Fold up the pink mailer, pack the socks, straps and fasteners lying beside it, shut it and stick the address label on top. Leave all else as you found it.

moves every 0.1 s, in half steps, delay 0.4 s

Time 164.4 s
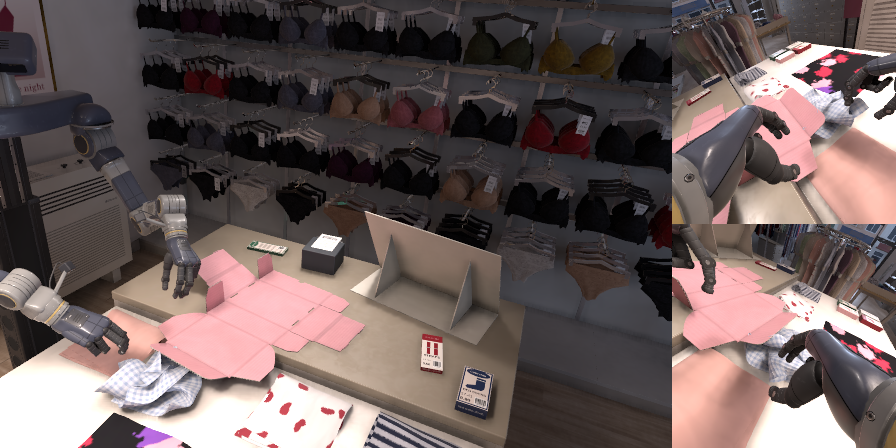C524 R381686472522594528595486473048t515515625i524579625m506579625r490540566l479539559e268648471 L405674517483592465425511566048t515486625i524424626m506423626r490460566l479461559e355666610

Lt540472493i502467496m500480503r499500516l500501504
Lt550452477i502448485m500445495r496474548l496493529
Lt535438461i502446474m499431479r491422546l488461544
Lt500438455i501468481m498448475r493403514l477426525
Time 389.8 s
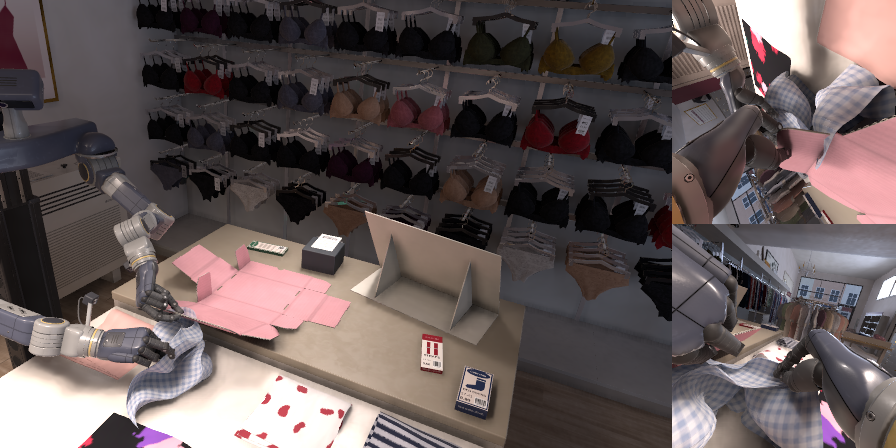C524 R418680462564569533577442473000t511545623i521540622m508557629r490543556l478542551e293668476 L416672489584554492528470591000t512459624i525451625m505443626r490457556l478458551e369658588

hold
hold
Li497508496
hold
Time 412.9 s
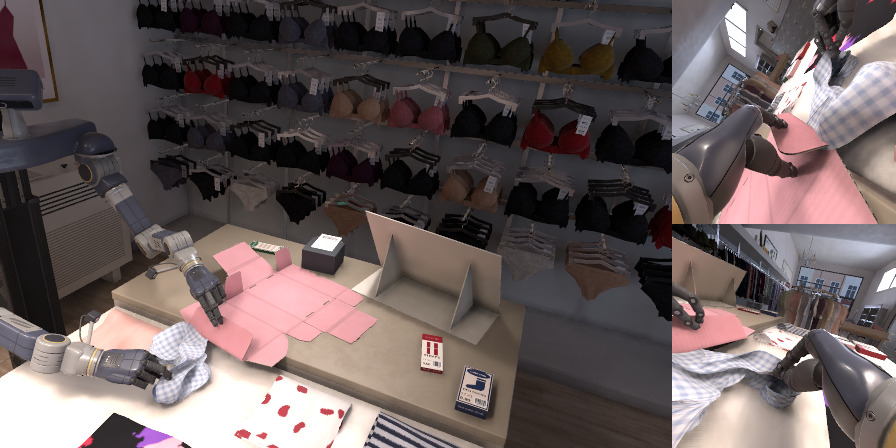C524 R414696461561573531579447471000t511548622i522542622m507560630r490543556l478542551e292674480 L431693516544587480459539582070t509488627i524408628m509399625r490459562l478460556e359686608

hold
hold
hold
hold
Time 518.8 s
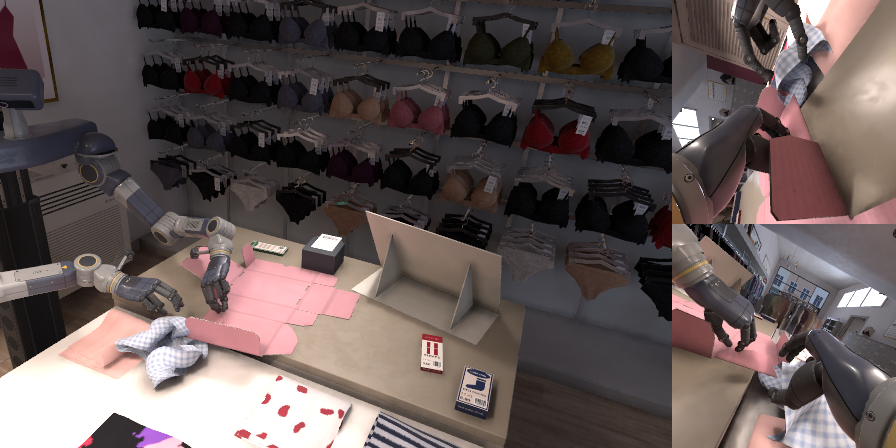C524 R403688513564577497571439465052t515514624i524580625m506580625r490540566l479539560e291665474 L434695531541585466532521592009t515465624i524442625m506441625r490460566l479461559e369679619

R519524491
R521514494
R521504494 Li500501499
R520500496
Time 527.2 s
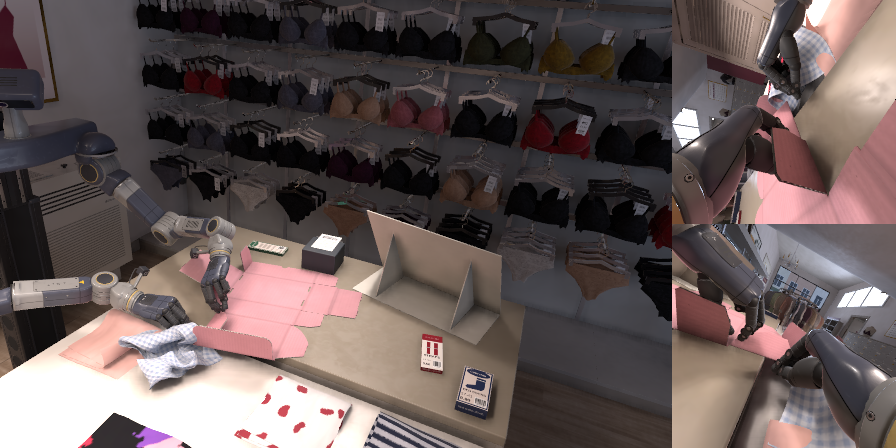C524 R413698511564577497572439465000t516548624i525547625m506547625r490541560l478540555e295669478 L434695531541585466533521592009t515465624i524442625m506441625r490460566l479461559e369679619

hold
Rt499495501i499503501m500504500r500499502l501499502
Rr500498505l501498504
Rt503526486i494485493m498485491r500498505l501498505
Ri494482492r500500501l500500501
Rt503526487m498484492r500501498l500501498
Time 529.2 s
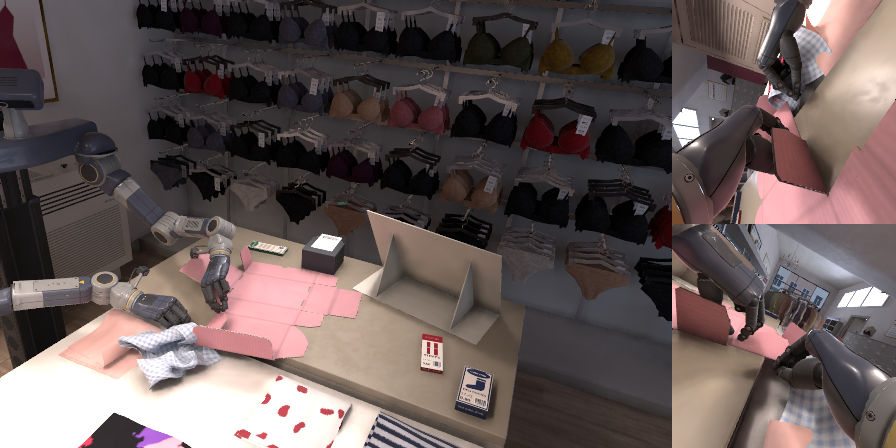C524 R413698511564577497572439465000t516549623i525551626m506548625r490541561l479540555e295669478 L434695531541585466533521592009t515465624i524442625m506441625r490460566l479461559e369679619

Rr500501498l500501498
hold
Rt500495501i500502500m500504500r500499503l501499503
Rr500498506l501498505
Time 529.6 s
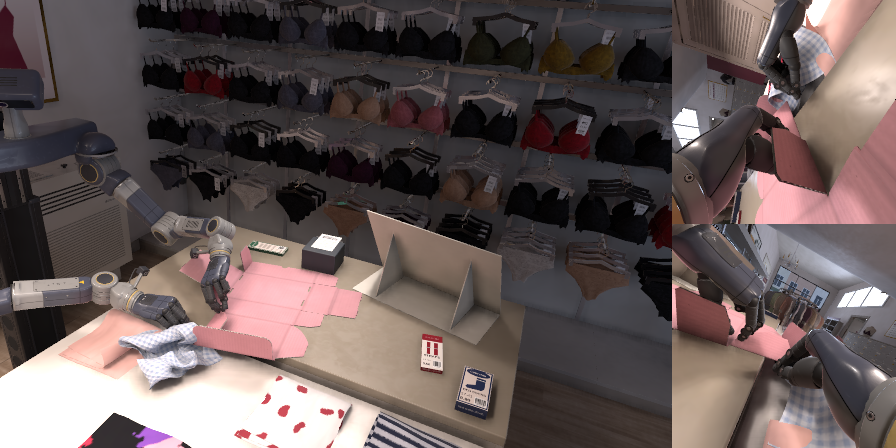C524 R413698511564577497572439465000t515549624i524549625m506547625r490542558l478541553e295669478 L434695531541585466533521592009t515465624i524442625m506441625r490460566l479461559e369679619

Rr500498507l501498506
Rt503527487i493481492m498484492r500500501l501500501
Rt503526487r500500497l500501498
Ri493482492r500500497l501501498
Rt502525487i493486493r500501497l500501498
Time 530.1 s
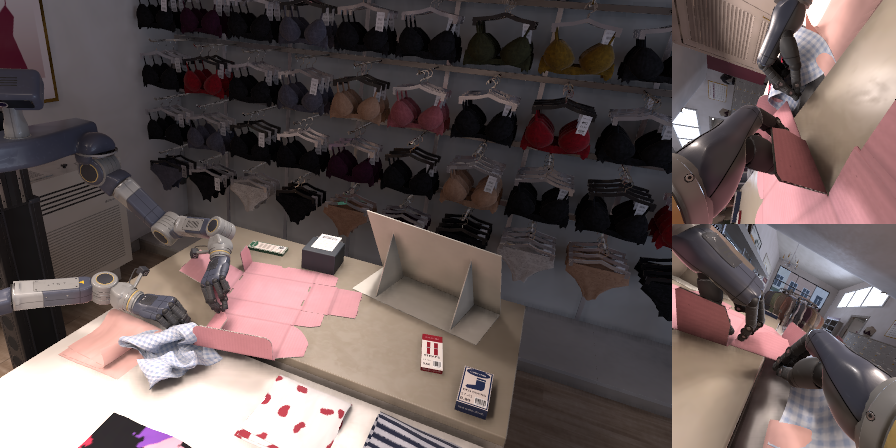C524 R413698511564577497572439465000t516548623i525552626m506548625r490541559l478540554e295669478 L434695531541585466533521592009t515465624i524442625m506441625r490460566l479461559e369679619

Rr500501497l500501498
Ri494485493
Rr500501498l500500498
hold
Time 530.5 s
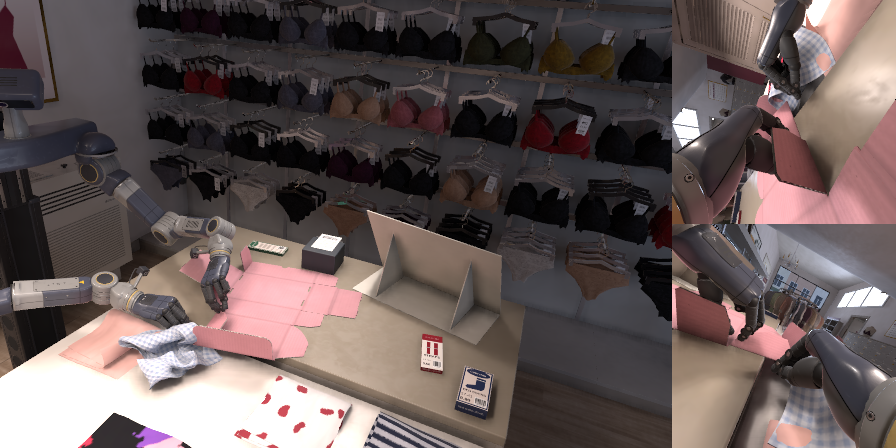C524 R413698510564577497572439465000t516550623i526547625m506547625r490541560l479541554e295669478 L434695531541585466533521592009t515465624i524442625m506441625r490460566l479461559e369679619

Rl500500499
Rt499494501i498503501m500504500r500500501l501500501
Rr500499504l501499504
Rt499494501r500498506l501498505
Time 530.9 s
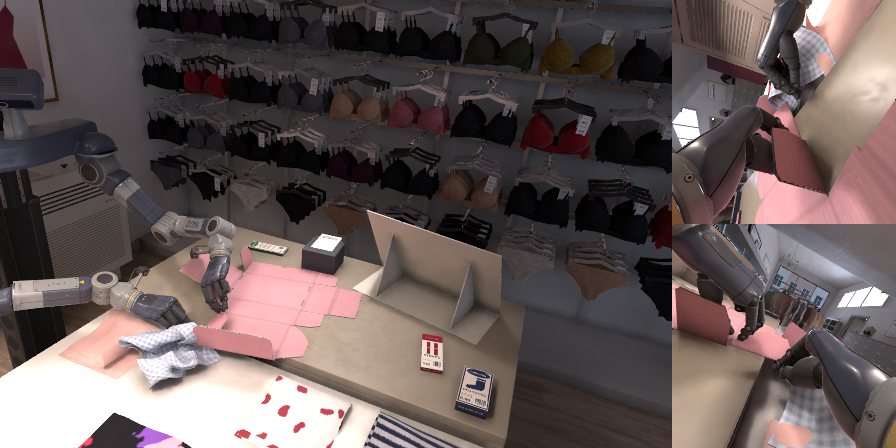C524 R413698511564577497572439465000t516550623i525547625m506546625r490542557l478542552e295669478 L434695531541585466533521592009t515465624i524442625m506441625r490460566l479461559e369679619

Rt503526487i494482492m498485492r500499503l500499503
Rr500501498l500500499
Rt503525488r500500497
Rt503525487r500501497l501501498
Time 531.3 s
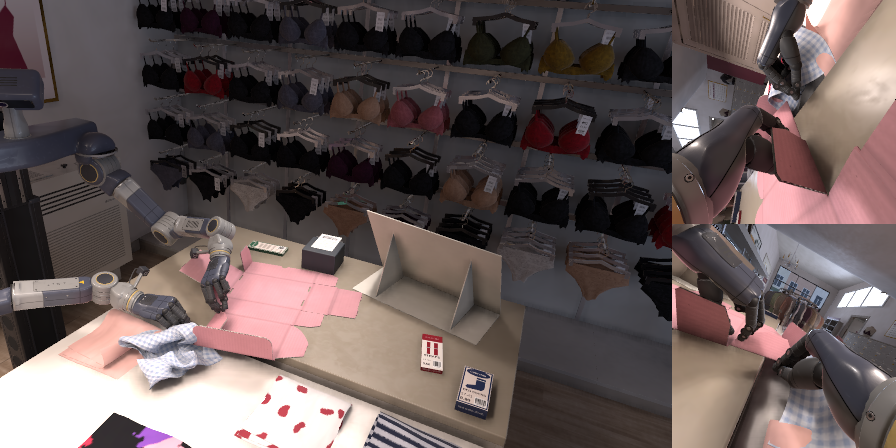C524 R413698511564577497572439465000t515549623i524551626m506548624r490542559l479541554e295669478 L434695531541585466533521592009t515465624i524442625m506441625r490460566l479461559e369679619

Rr500501497l500501498
Rl500501498
Rr499501498l500501498
Rt499494501i500502500m500504500r499500500l501500500
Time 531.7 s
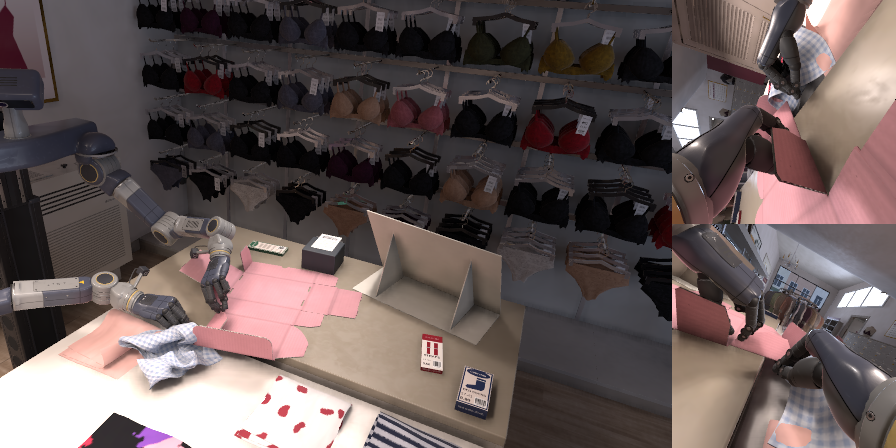C524 R413698511564577497572439465000t516549623i524548625m506547625r490541559l479540554e295669478 L434695531541585466533521592009t515465624i524442625m506441625r490460566l479461559e369679619

Rr500499504l501499503
Rr500498506l501498505
Rt503525488i494482492m498484492r500499503l500499502
Rr500501498l500501499
Rr500501497l500500498
Rr500501497l500501498
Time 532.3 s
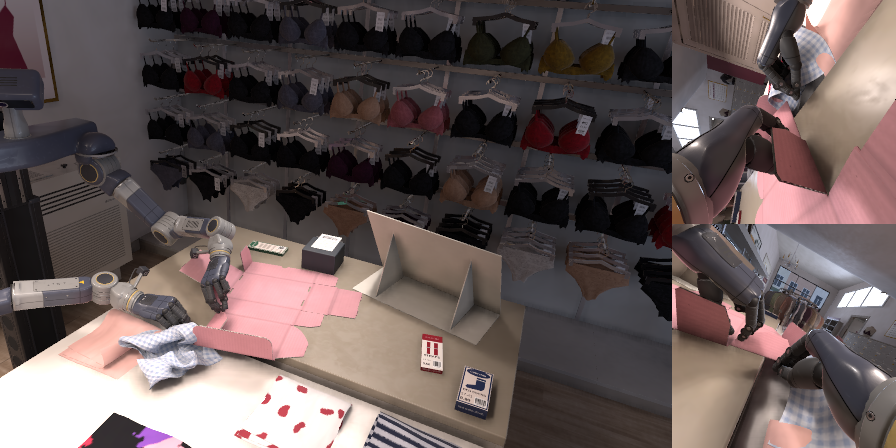C524 R413698511564577497572439465000t516549623i525550626m506548625r490542557l479541552e295669478 L434695531541585466533521592009t515465624i524442625m506441625r490460566l479461559e369679619

Rt503525487r500501498l500501498
Rr500501498l500501498
hold
Rt499494501i500499499m500502500
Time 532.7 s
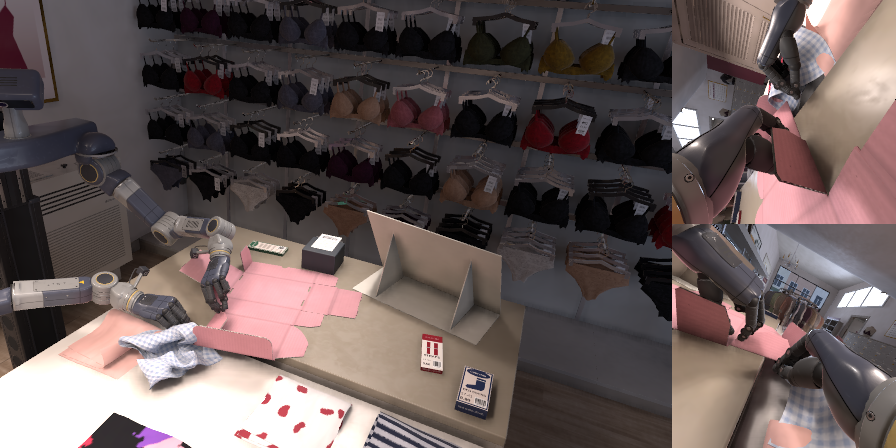C524 R413698510564577497572439465000t516550623i524549625m506547625r490542559l478541554e295669478 L434695531541585466533521592009t515465624i524442625m506441625r490460566l479461559e369679619

Rt499493501i500501500m500504500r500499503l501499503
Rt503524487i495484493m498486492r500498505l501498504
Rt503526487i493482492r500499502l501499501
Rt503525488m498485492r500501498l500501498
Ri494483492r500501497l500501498
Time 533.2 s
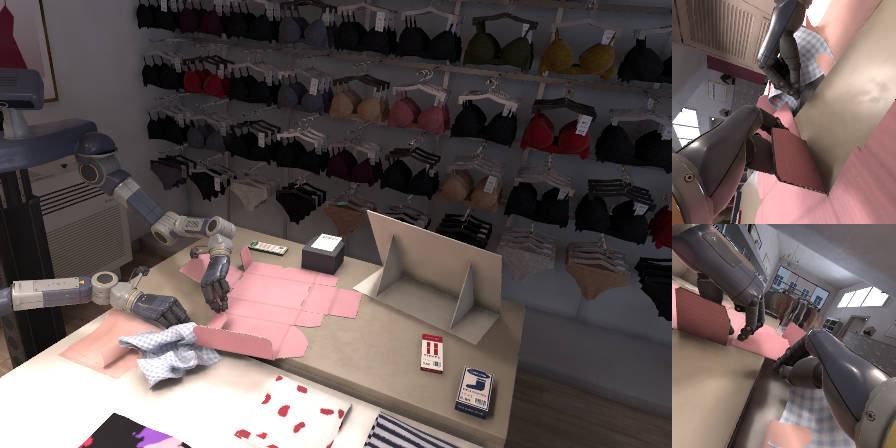C524 R413698511564577497572439465000t516549623i525550625m506547625r490543556l478541552e295669478 L434695531541585466533521592009t515465624i524442625m506441625r490460566l479461559e369679619

Ri493485493r500501498l500501498
Ri493486493r499501498
Rt499494502i499500500m500504500r499500499
Rt499493501i500501500r500499503l501499503
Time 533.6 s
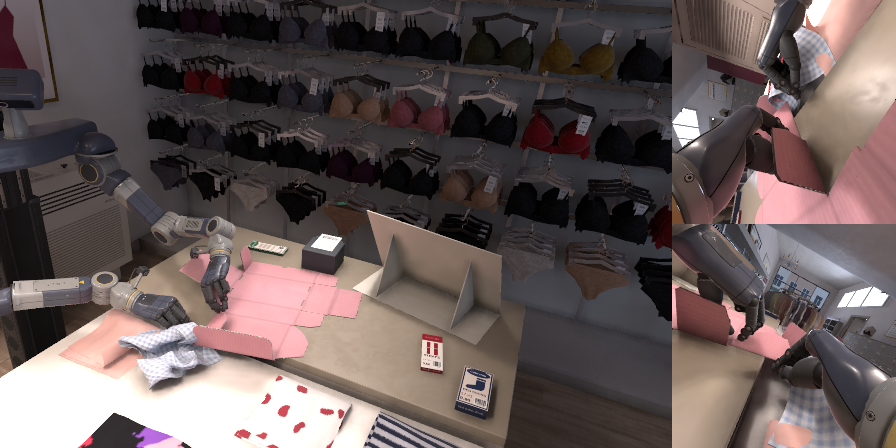C524 R413698511564577497572439465000t517550623i526548625m506547625r490542558l478541553e295669478 L434695531541585466533521592009t515465624i524442625m506441625r490460566l479461559e369679619

Rr500498506l501498505
Rt503525487i493481492m498484492r500499503l501499502
Rr500501498l500501499
Rm498485492r500501497l500501498
Rr500501497l500501498
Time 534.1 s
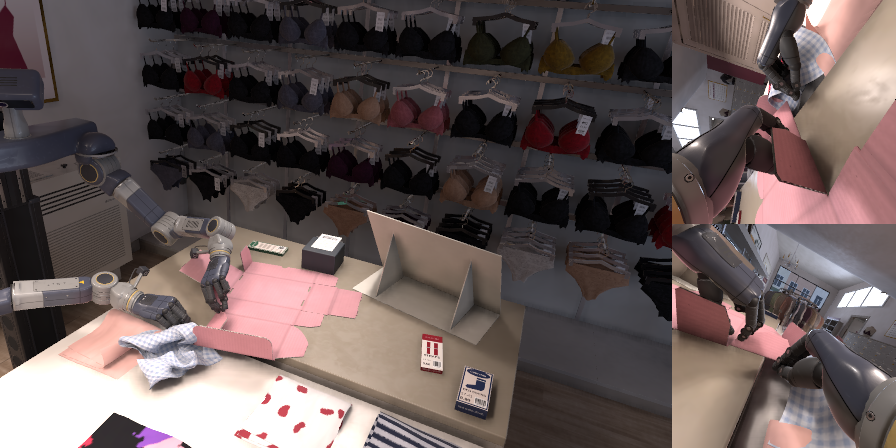C524 R413698511564577497572439465000t516549623i525551626m506548625r490542559l479541553e295669478 L434695531541585466533521592009t515465624i524442625m506441625r490460566l479461559e369679619

Rr500501498l500501498
Rr500501498
Ri493485493l500501499
Rt499493501i499502500m500504500r499500500l501500500
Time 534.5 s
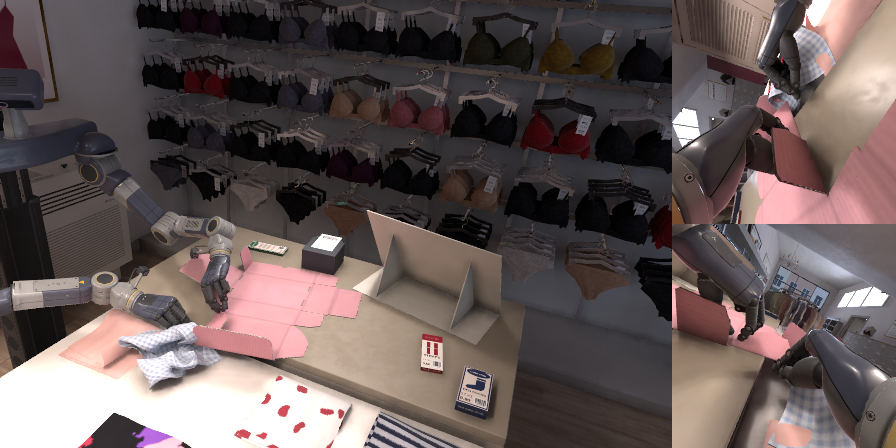C524 R413698511564577497572439465000t516550623i525548625m506546625r490542558l478541553e295669478 L434695531541585466533521592009t515465624i524442625m506441625r490460566l479461559e369679619

Rr500499504l501498503
Rr500498506l501498505
Rt503526488i493483492m498485492r500499503l500499503
Rr500500499l500501499
Rm498486492
Ri493486493r500501497l501501498
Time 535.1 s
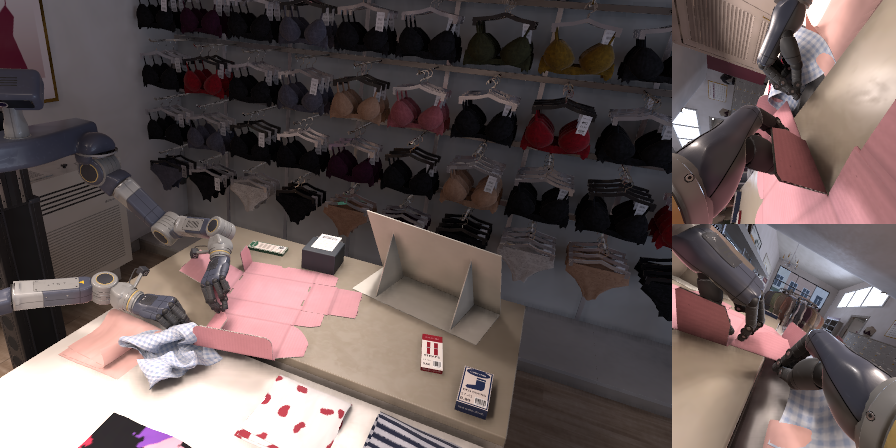C524 R413698511564577497572439465000t516548623i525550626m506547624r490542559l479540553e295669478 L434695531541585466533521592009t515465624i524442625m506441625r490460566l479461559e369679619

Rm498486491r500501497l500501498
Rt502524487
Rr500501498l500500498
Rl500500499
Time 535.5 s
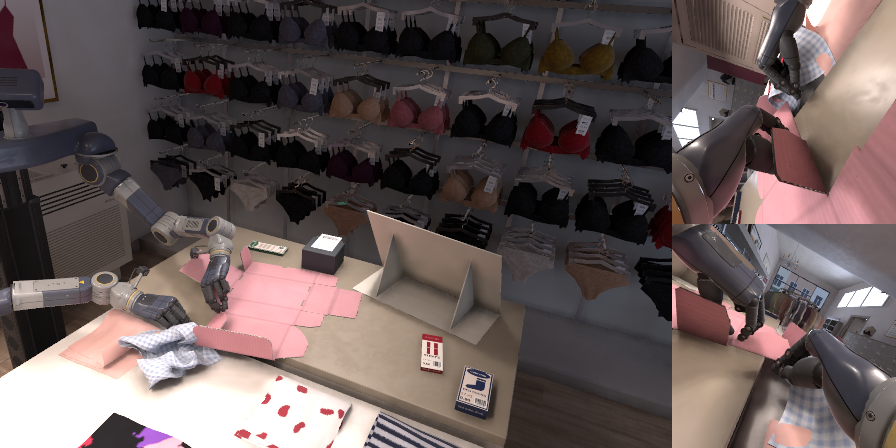C524 R413698511564577497572439465000t517550623i526548625m506547625r490541559l478541554e295669478 L434695531541585466533521592009t515465624i524442625m506441625r490460566l479461559e369679619

hold
Rt499492502i498503501m501505501r500500501l501500501
Rr500498504l501498504
Rr500498506l501498505
Rt502525488i493482492m498486493r500499502l500499502 Li501499501
Rr500501498l500501498
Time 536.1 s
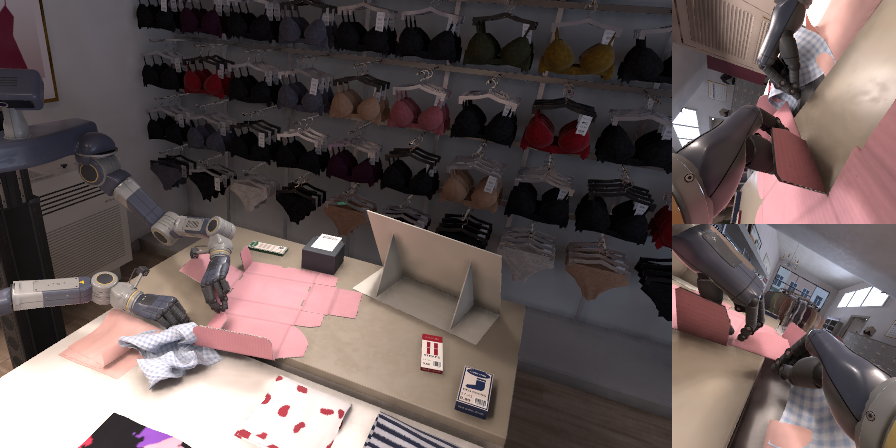C524 R413698511564577497572439465000t516551623i526547625m506545624r490543556l478542551e295669478 L434695531541585466533521592009t515465624i524442625m506441625r490460566l479461559e369679619

hold
Rt502524487m498487492r500501497 Li500499500
Rr500501498l500501498
Rm498488492r500501498
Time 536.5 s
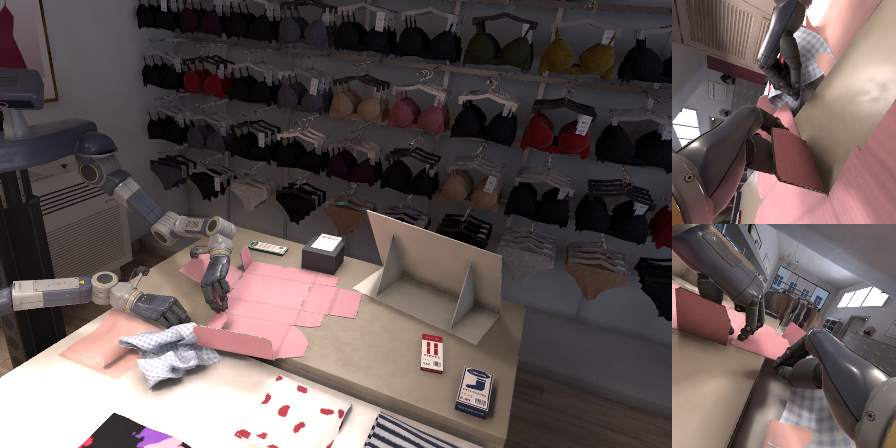C524 R413698511564577497572439465000t516550623i525551626m506547624r490541561l479540555e295669478 L434695531541585466533521592009t515465624i524442625m506441625r490460566l479461559e369679619

Rt499493502i499498500m500504501
Rt499492501i498501500m500506501r500499503l501499503
Rr500498506l501498505
Rt503525487i493482492m499487493r500498505
Rt503526488r500500499l500500499 Li500499500
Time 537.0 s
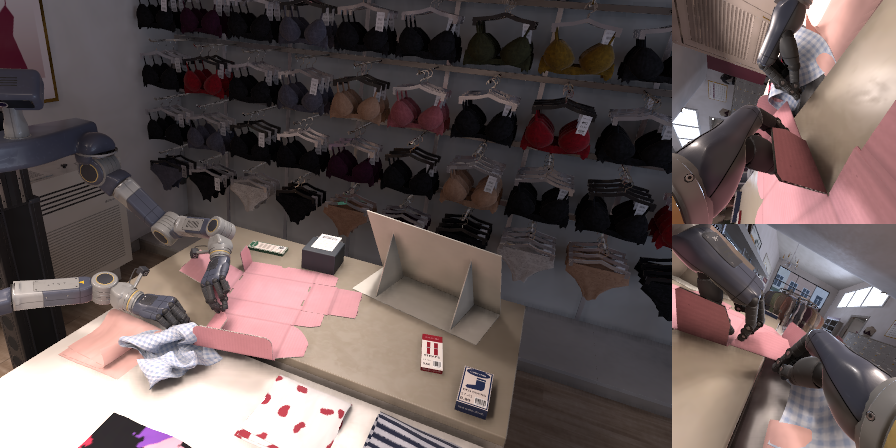C524 R413698510564577497572439465000t516551623i525549625m506545624r490543557l478542552e295669478 L434695531541585466533521592009t515465624i524442626m506441625r490460566l479461559e369679619

hold
hold
Rr500501497l500501498
hold
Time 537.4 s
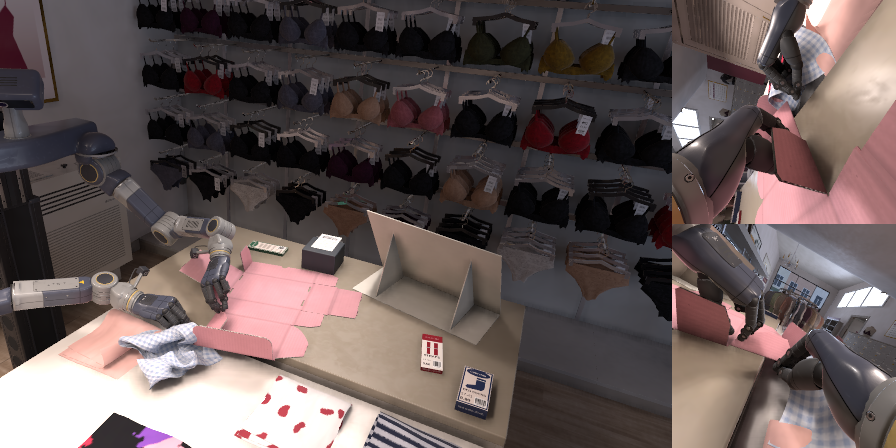C524 R413698511564577497572439465000t516549622i524550625m505545623r490541562l479540556e295669478 L434695531541585466533521592009t515465624i524442626m506441625r490460566l479461559e369679619

Rl500501498
Rt499493501i499502500m501506501r499500501l501500501
Rr500499504l501499504
Rr500498506l501498505
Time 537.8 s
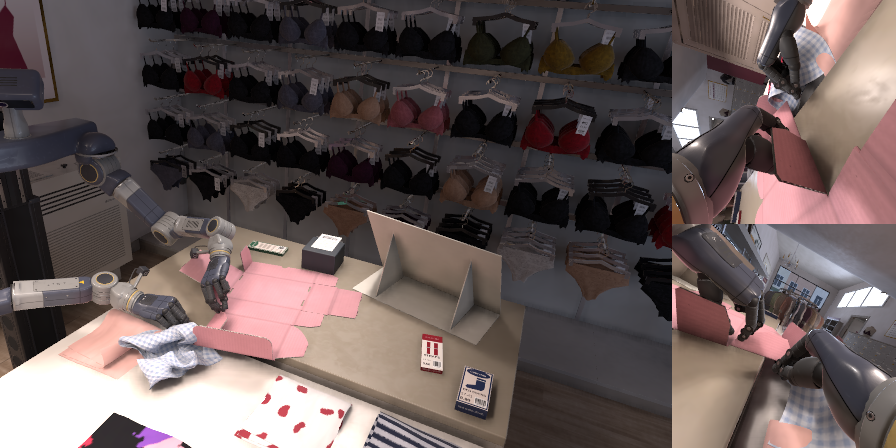C524 R413698511564577497572439465000t516550623i525548625m505544624r490542558l478541552e295669478 L434695531541585466533521592009t515465624i524441625m506441625r490460566l479461559e369679619

Rt503525488i493481492m499487494r500500502l500500501
Rr500501498l500501498
Ri493482492r500500497l500501498
Ri493486493m499489493r500501497l500501498
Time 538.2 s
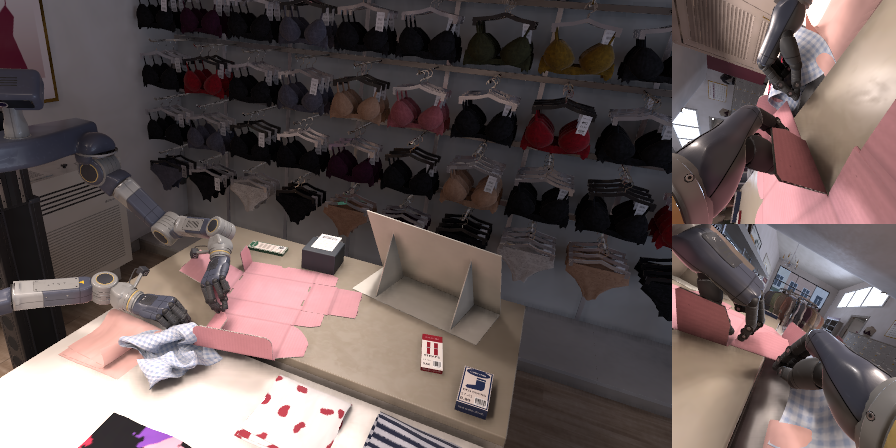C524 R413698511564577497572439465000t516549622i525552626m506547623r490541560l479540554e295669478 L434695531541585466533521592009t515465624i524441625m506441625r490460566l479461559e369679619

Rm499489493r500501497l500501498
hold
Ri494485493l500500498
Rr499501499l500500499
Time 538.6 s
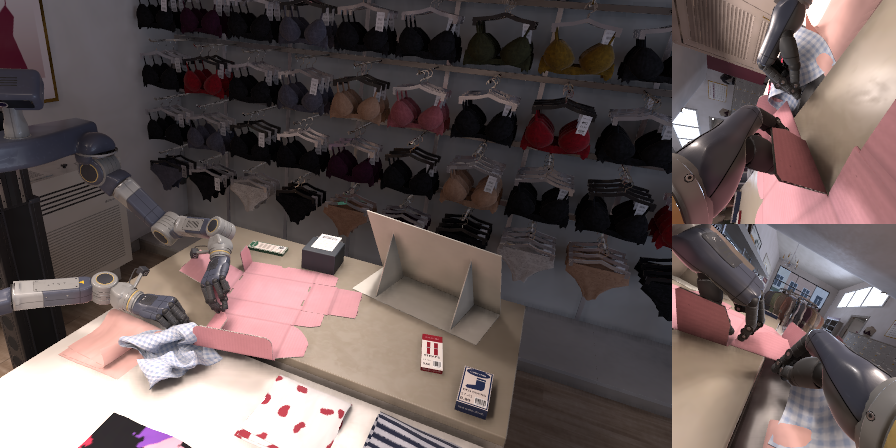C524 R413698511564577497572439465000t516551623i525547625m505544624r490541559l479541554e295669478 L434695531541585466533521592009t515465624i524441625m506441625r490460566l479461559e369679619

Rt499491502i499502500m501507502r500499503l501499503
Rr500498506l501498505
Rt499492502r500498507l501498506
Rt502523488i494483492m499487493r500499503l500499503
Ri493481492r500501498l500501498
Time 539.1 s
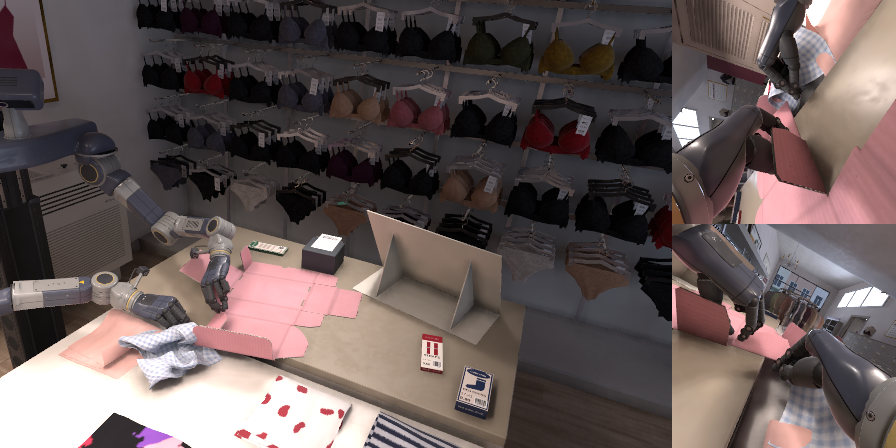C524 R413698511564577497572439465000t516552623i525549625m505544623r490543556l478542551e295669478 L434695531541585466533521592009t515465624i524441625m506441625r490460566l479461559e369679619

Rr500500497l501501498 Li500500501
Ri494485493m499489494r500500497l501501498
Rt503521489r500501497l500501498
Rm499493496r500501497
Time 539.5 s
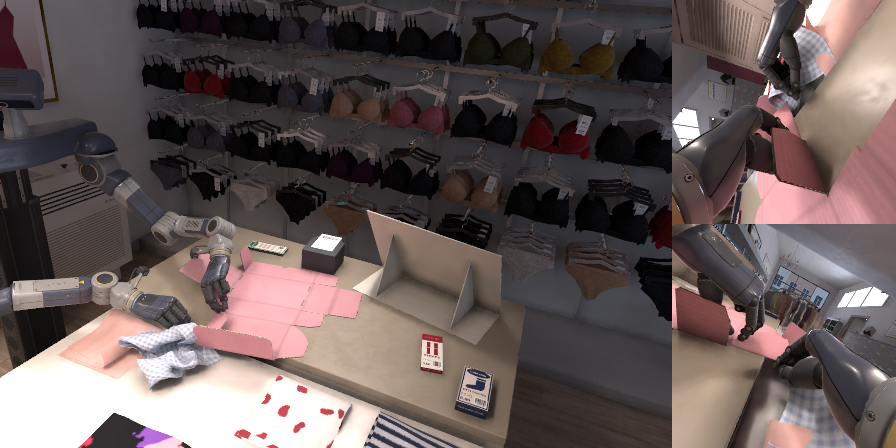C524 R413698511564577497572439465000t516552622i525550625m506546623r490540563l479539557e295669478 L434695531541585466533521592009t515465624i524441625m506441625r490460566l479461559e369679619

Ri495485493r500501497l500500498 Li500499500
Rl500501498
Rt500491502i500501500m501511504r499501499l500500499 Li500499499
Rt500490502i500502500r500499503l500499503
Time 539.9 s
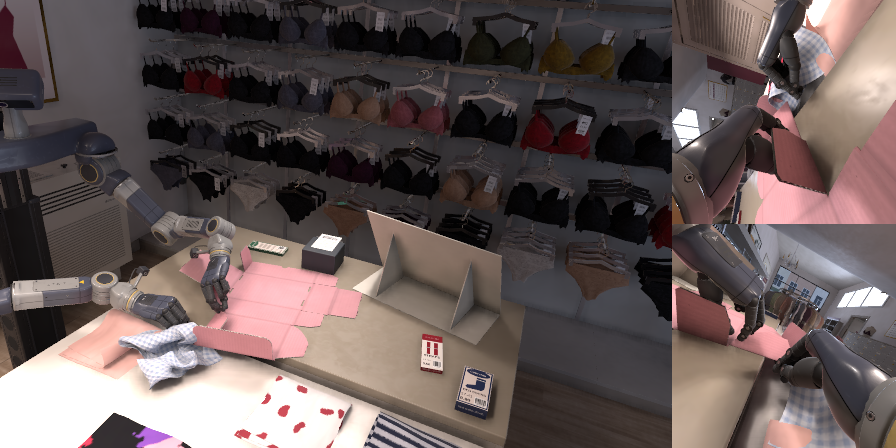C524 R413698511564577497572439465000t515553622i523548625m505539621r490542559l479541553e295669478 L434694531541585466533521592008t515465624i524442626m506441625r490460566l479461559e369679619

Rr500499506l501498505
Rt502511495i497491496m500501501r500499505
Rt503521490i494484493m499493498r500501500l500500499
Rr500500497l500500498
Rt503520490r500500497l500501498
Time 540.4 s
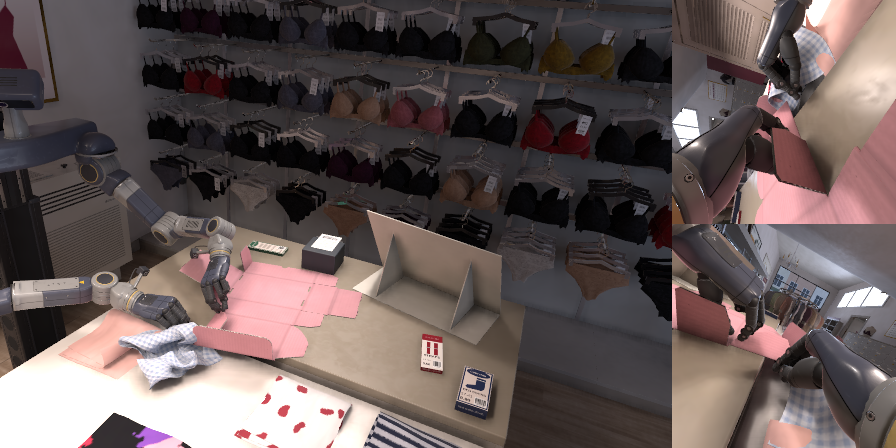C524 R413698510564577497572439465000t515552621i524549625m505541620r490542557l478541552e295669478 L434695531541585466533521592009t515465624i524441625m506441625r490460566l479461559e369679619

Rr500501497l501501498
Rr500501498 Li500500501
Rr500501498l500501498
Rt499490503i499502500m501511504
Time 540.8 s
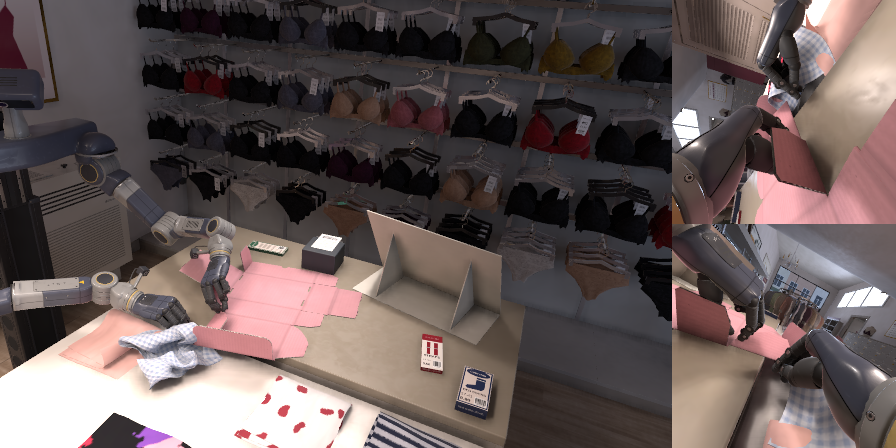C524 R413698510564577497572439465000t516554621i525547625m505540621r490542560l478540554e295669478 L434695531541585466533521592009t515465624i524441625m506442625r490460566l479461559e369679619

Rt499489503i498503501r500499503l500499502
Rr500498506l501498505
Rt500503498i497494497m500503502
Rt501506497i497492497m500502502r500500501l500500501
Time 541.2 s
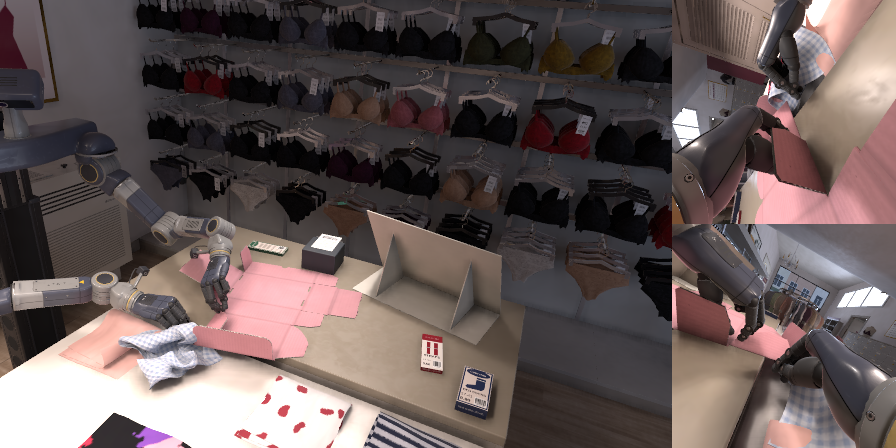C524 R413698511564577497572439465000t516554622i525547625m505540621r490542557l479541552e295669478 L434695531541585466533521592009t515465624i523442626m506441625r490460566l479461559e369679619

Rt503521490i494483492m499493498r500501497l500501498 Li501499500
Rm499493498
Rr500500497l500501498
R495498503t503520489r499501497l500501498
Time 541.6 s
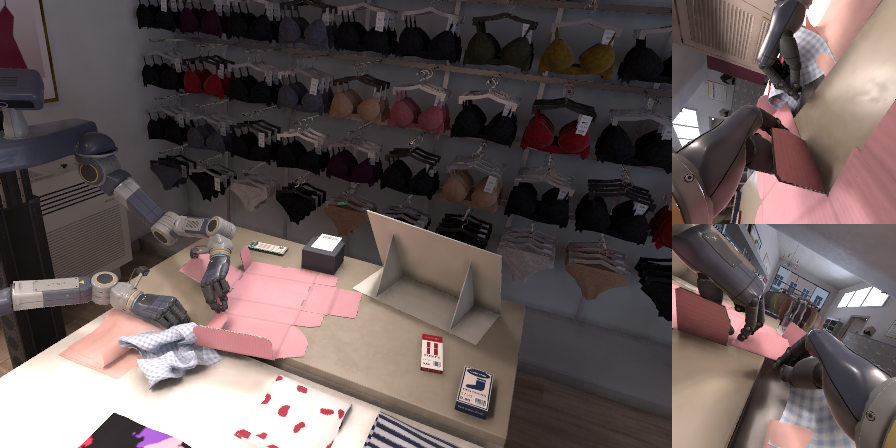C524 R413698511564577497572439465000t515553621i524549625m505541620r490540562l479540556e295669479 L434695531541585466533521592009t515465624i523442626m506441625r490460566l479461559e369679619

R490498505i493486494l500501498
R486500504l500501498
R484502504r500501499e493500496
R489500503r500501499
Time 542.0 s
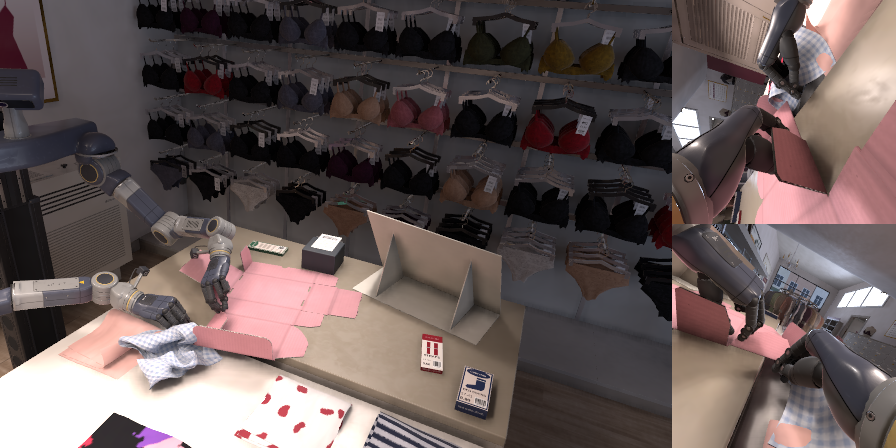C524 R413698511564577497572439465000t516554622i525547625m505540621r490541559l478541553e295669478 L434695531541585466532521592009t515465624i524441625m506441625r490460566l479461559e369679619

R494498500t499490503i498504501m501511504r500499503l501499502
Rr500498505l501498505
Rr500498507l501498506 Li499500500
Rt500499499i498496498m501505503
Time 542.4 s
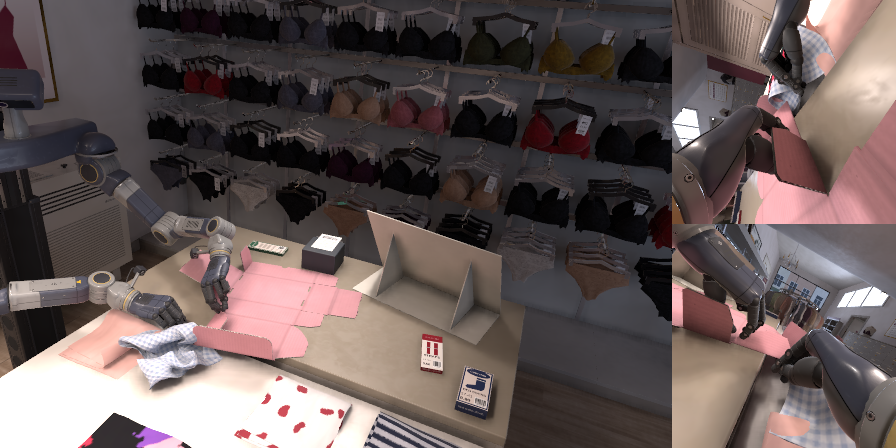C524 R410699511564577498572439465000t516554622i526547625m505539621r490542557l478542551e294670478 L434695531541585466532521592009t515465624i524441625m506441625r490460566l479461559e369679619

Rt501503498i498493497m500504502r500500501l500500501
Rt501507497i497492497m500502502r500501498l500500498
Rt502513493i496490495m500499500r500500497
Rt502510495i497492496m500501501r500500497l500500498
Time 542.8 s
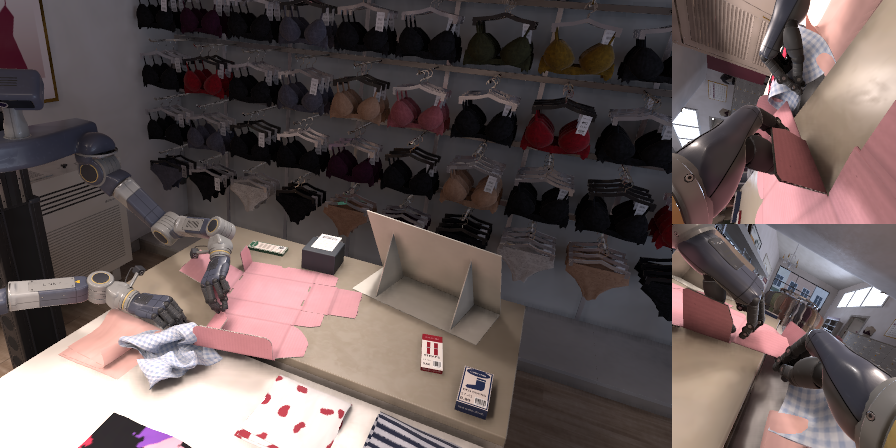C524 R410698511564577497572439465000t515553622i524551626m505541620r490540563l479540557e293670478 L434695531541585466533521592009t515465624i524441625m506441625r490460566l479461559e369679619

Rt502506497i498493497m500502502r500501497l500501498
Rt502510495i497492497m500501501r500501498
Rt502511494i497491496r500501498l501501498 Li501500500
Rt502508496i497492497
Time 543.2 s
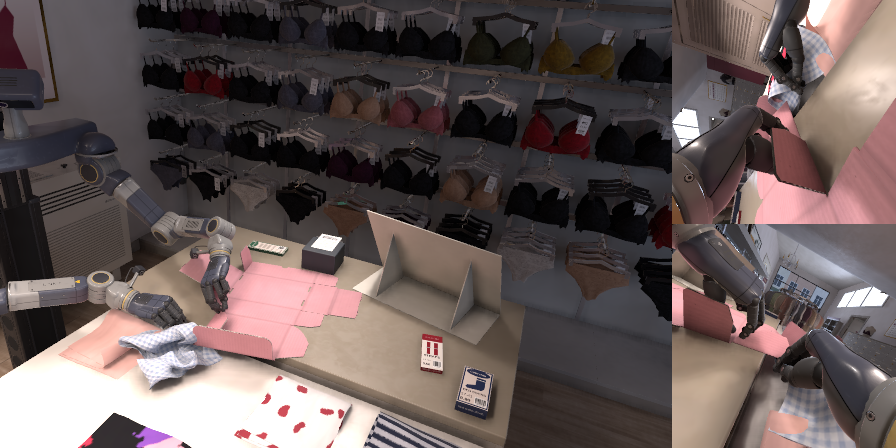C524 R410698511564577497572439465000t515554621i523549625m505540619r490541561l479540555e293670478 L434695531541585466533521592009t515465624i523441625m506441625r490460566l479461559e369679619

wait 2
Rt502506497i497493497m500502502
Rr500500501l500500501
hold
Rt502508496
Ri498492496m500502501
Li499500500
Rt503509495m500501501r500500499
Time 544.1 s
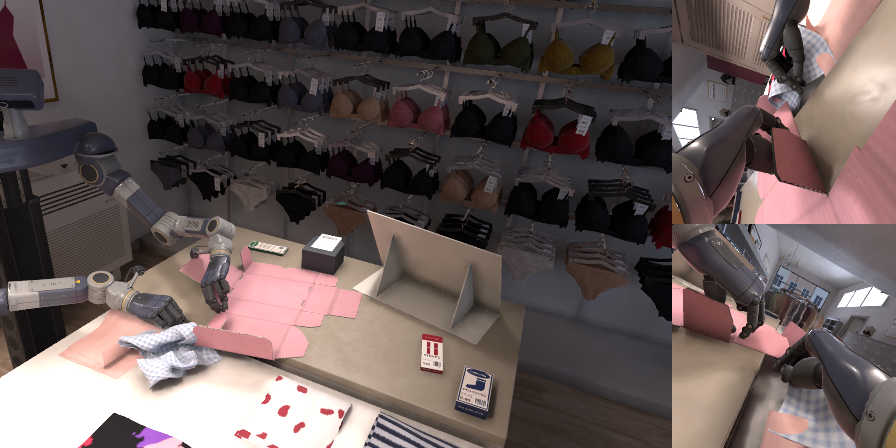C524 R410698511564577497572439465000t514554620i523549625m505540620r490542558l479541553e293670478 L434695531541585466532521592009t515465624i524441625m506441625r490460566l479461559e369679619

Rt503512494i497491496m500500501l500500499
Rt503513493i496491496m500499500r500501499
Rt503512494
Rt502510495i497492497m501500500
Rt503511494i498491496m501500500
Rt502507497i498492497m500502502
Rt500499500i498497498m500506503r500499501 Li501500500
R498494499l501500501 L501500502506502500500t500506500i501494500m500493500
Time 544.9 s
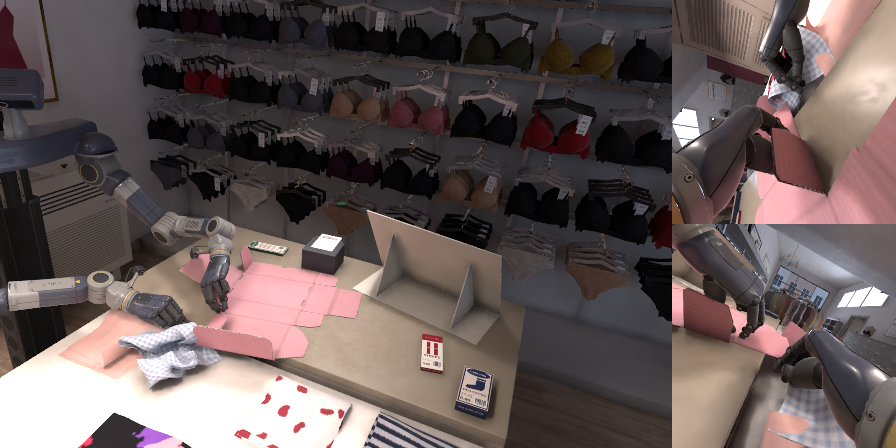C524 R410698511564577497572439465000t514555620i523548625m505540619r490543558l478541553e293670478 L434695531541585466533521592009t515465624i523441625m506442625r490460566l479461559e369679619

R490476499t500493502i499501500m501510505r500499502 L505498504527508500500t500509500i501489500m500488500
R482458497t500486504i500504501m501513506r500499505l501498505 L508498509541510502500t500505500i500492500m500494500
R480452496t500475504i501515501m501518505r500499503l500499504e494470479 L510498516531506507500t500510500i500486500m500488500
R481450492t500482505i501508501m501516506l500500503e496464478 L513500521517502512500t500506500i500492500m500493500
